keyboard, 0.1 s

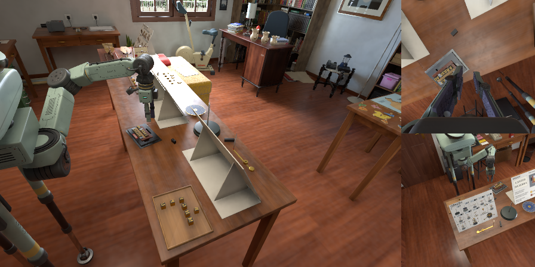R -208 542 831, 0 100 0, 2 0 -100, 23. Base. Camera 746, 4 60 80, 100 -6 0

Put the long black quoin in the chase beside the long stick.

> d1 r2 s1 q1
